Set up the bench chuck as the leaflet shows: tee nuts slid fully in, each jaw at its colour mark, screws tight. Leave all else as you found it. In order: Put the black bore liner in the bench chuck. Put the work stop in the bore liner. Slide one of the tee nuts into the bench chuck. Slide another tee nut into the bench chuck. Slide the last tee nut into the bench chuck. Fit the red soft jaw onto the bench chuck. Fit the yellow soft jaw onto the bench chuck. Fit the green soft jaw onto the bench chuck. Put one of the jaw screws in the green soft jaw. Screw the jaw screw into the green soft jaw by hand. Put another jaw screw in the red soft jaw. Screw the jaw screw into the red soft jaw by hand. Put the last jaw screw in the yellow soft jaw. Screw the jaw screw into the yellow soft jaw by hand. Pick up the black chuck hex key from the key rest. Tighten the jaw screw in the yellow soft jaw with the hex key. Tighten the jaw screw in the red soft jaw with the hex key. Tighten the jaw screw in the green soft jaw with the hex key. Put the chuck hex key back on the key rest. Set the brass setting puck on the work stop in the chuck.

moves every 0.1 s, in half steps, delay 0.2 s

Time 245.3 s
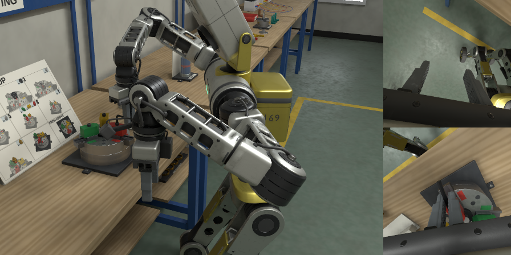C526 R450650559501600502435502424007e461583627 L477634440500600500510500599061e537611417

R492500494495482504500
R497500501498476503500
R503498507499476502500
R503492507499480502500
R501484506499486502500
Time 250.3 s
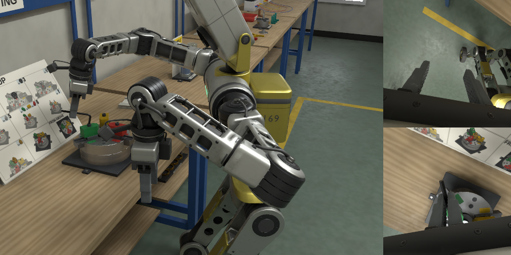C526 R405646560478597494474500597005e454601625 L476635440500600500510500599061e537612417

R497520501508504474500
R498514506504514483500
R498510511502522494500
R499508512500522500500
R500506507500516500500
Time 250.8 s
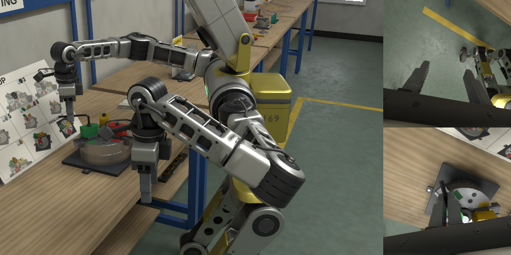C526 R403649560500600500480500598005e451603614 L476635440500600500510500599061e537612417

R502506501500506500500
R503502499500498500500
R502502501500502500500
R501502506501512498500
R503500514501530498500
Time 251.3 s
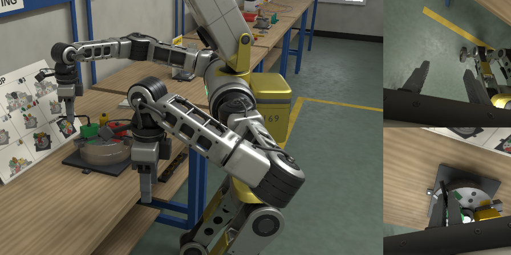C526 R403650562499600499488501599005e451603615 L476635440500600500510500599061e537612417

R503500521500546500500
R505500525500554500500e506490523
R508500527501558498500
R511502527499558497500
R514502526499558497500
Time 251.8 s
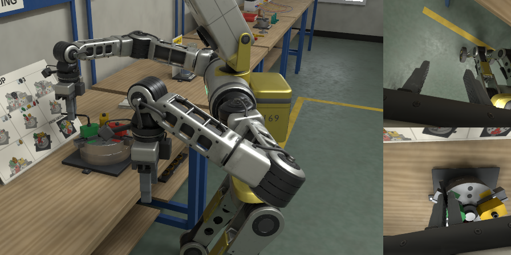C526 R403650566499600500523500597005e452602619 L476635440500600500510500599061e537611417

R516502523499560497500
R519502522499560497500
R521502519499558497500
R524502518499558497500
R526502515501560498500
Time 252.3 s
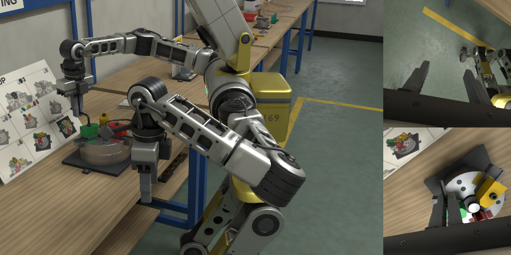C526 R407650573499600499569501572005e455601626 L476635440500600500510500599061e537611417

R527502513499560497500
R528502509499558497500
R529502507499558497500
R531502504499560497500e512488518
R532502502499560497500
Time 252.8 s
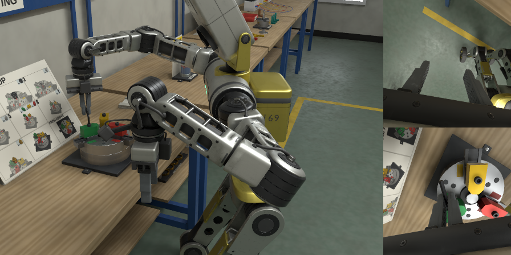C526 R413650576499600500596501528005e457600632 L476635440500600500510500599061e537611417

R533502498499560497500
R532502495499560497500
R532502492499562497500
R532502488499562497500
R532502485498560499500
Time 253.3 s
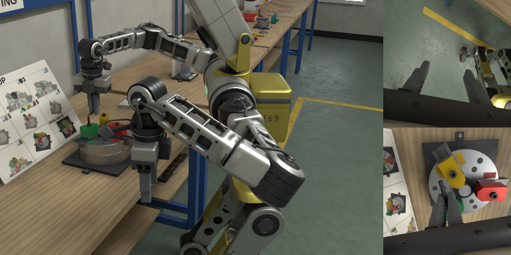C526 R419650577499600500597501475005e460598636 L476635440500600500510500599061e537611417

R530502484498556499500
R527502482499548497500
R525502481499542497500
R523502480499538497500
R523502477499536497500
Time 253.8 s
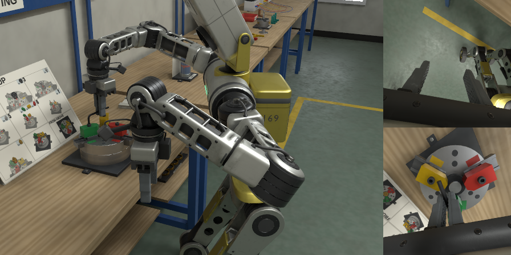C526 R425650574499600501575501434006e461597637 L476635440500600500510500599061e537611417

R521502476498534496500
R518502476497528498500
R516502480497518498500
hold
hold
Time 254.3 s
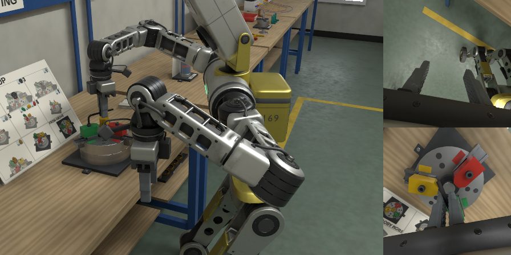C526 R427650572499600501554502416007e460595635 L476635440500600500510500599061e537611417

hold
R512502482
R513502480
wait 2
R510502485497492498500
R507502490497482498500
R501502498497476498500
R496502502498474499514e502500504
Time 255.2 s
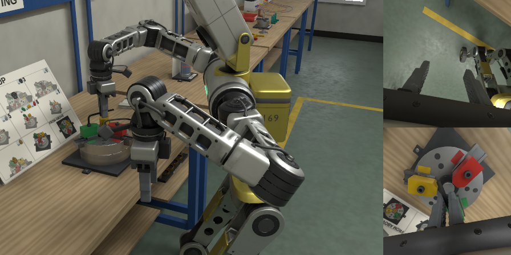C526 R427650572499600501555502417006e460595635 L476635440500600500510500599061e537611417

R495502504498480499510
R495502504502488501500
R497500505509494508500
R498498503517498518500
R499496502524500528500
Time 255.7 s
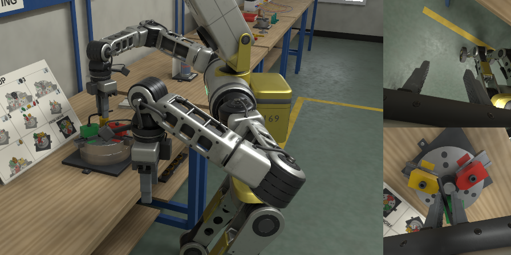C526 R427650572499600500569501428015e461596636 L476635440500600500510500599061e537612417

R498494503532500536500
R498494503535502541500
R499494502535502541500
R499494502535502541500
R499494502535502541500
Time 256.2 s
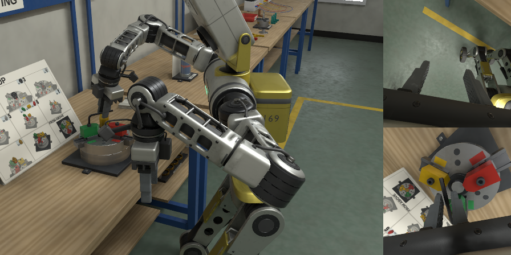C526 R426649574473593524565536433015e460589629 L476635440500600500510500599061e537612417

R500496500536502539500e494470419
R501496498535502538500e503460406
R501496498530502534500e509464407
R502496501524502528500e513474420
R502498501515502517500
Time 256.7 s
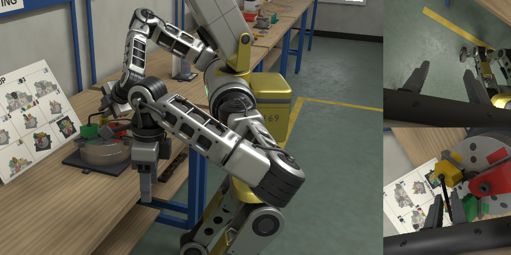C526 R426648574444564552542576451015e458580610 L476635440500600500510500599061e537611417

hold
R500500500
hold
hold
hold
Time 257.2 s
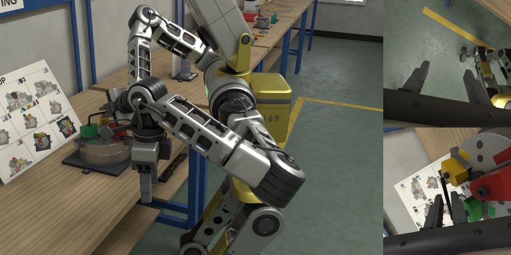C526 R426647574436549559530587460015e460577599 L476635440500600500510500599061e537612417

R499502502499500497500
R499502502499502497485
hold
hold
hold
hold
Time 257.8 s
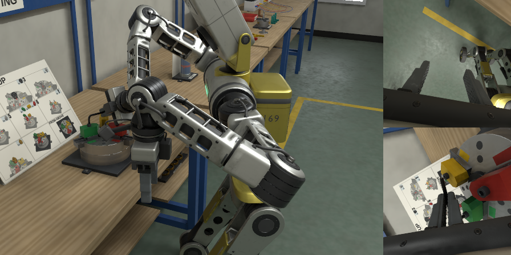C526 R426648574438550560531586460005e460577599 L476635440500600500510500599061e537612417

hold
R500498500
R500494500
R500486500498498499500
R500478500495496497500
R498480499488488485500
R497484498480478472500
R498490499473470458500
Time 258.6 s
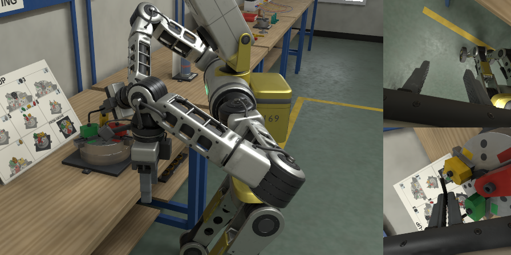C526 R426644574438554557534584458005e461575601 L476635440500600500510500599061e537612417

R501492498468464447500
R501494498469462443500
R502494504473464443500
R504498522480470451500
R504502544483476460500
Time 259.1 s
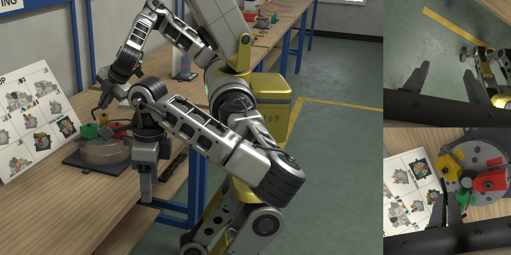C526 R426642573458588522577548458005e465577628 L476635440500600500510500599061e537612417

R504506570490484472500e529528568
R502512590495492479500e540526570
R501514602497496486500
R502514605497496486500
R502516605497494486500
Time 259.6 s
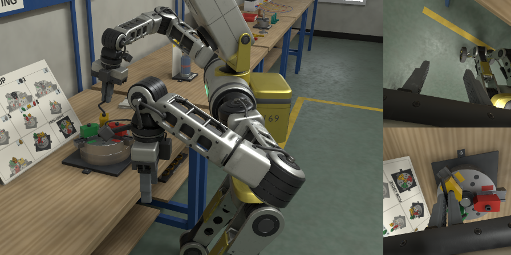C526 R427643590483598506593518468005e472585647 L476635440500600500510500599061e537612417

R503520603496496488500
R501524602498496489500
R501526602499496487500e540524534
R501528602497496486500
R502526600496496488500
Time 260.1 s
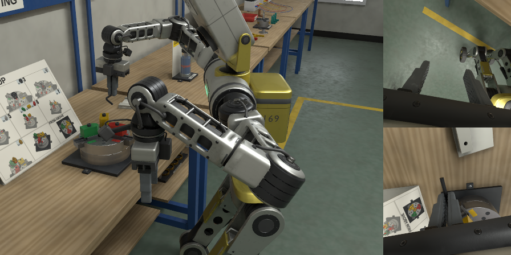C526 R428649618495600502596505471005e485596662 L476635440500600500510500599061e537612417

R501528602498496489500
R501528602498494489500
R501528602499494487500
R501528602499496487500
R501528602499496487500
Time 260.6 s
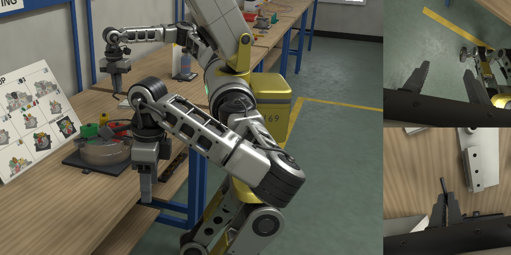C526 R428656646507600498597493476005e493603668 L476635440500600500510500599061e537612417

R502528600499496487500e489502495
R501528599498496489500
R500526601498496489500
R501526595498494489500
R500526587499494490500
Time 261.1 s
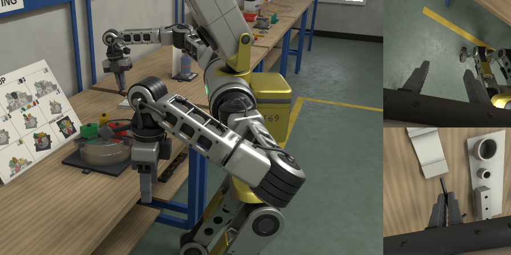C526 R429664673519598496596481479005e491605668 L476635440500600500510500599061e537611417

R498532571501496491500
R497542555500498493500
R497546537501498496500
R499542516
R498528503
